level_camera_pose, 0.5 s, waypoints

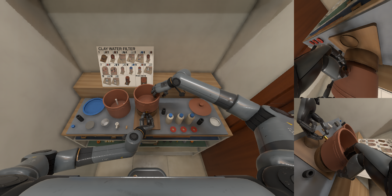R 88 521 460, 0 97 26, -100 0 0, 36, tips 17 20 123, 26 73 125, 6 74 124, -15 73 121. L -5 589 338, 2 0 100, -71 -71 1, 20, tips 16 -25 124, 25 -61 124, 6 -63 125, -14 -43 56. Base. Head 0 50. Camera 712, 0 77 64, 100 0 0
R522630365500597526400500500036t500500500i500500500m500500500r500500500 L499647334502500600429429501020t500500500i500500500m500500500r500500500 B500500500 E500500

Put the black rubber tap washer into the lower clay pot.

R522630365500597526400500500037m500501500 L499647336502500600429429501005t501489497i499506498m500506498 E501500
